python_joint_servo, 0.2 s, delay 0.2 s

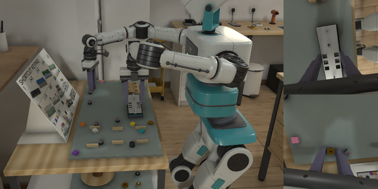R joints 94 31 -100 59 -83 85 -137, 600 -266 24, 0 0 -100, 26 97 0, 32. L joints 104 7 -102 96 -77 78 -4, 387 -35 50, 0 0 -100, -100 1 0, 58. Torso joints 329. Base. Camera 460 1184 653, -8 -90 -42, -100 8 1
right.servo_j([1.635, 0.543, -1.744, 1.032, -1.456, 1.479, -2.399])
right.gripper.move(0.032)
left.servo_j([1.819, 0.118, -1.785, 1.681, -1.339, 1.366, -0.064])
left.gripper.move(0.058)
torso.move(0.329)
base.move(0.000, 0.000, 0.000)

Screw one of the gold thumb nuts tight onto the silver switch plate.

right.servo_j([1.632, 0.539, -1.743, 1.019, -1.451, 1.483, -2.408])
right.gripper.move(0.027)
left.servo_j([1.819, 0.117, -1.786, 1.681, -1.341, 1.364, -0.062])
left.gripper.move(0.073)
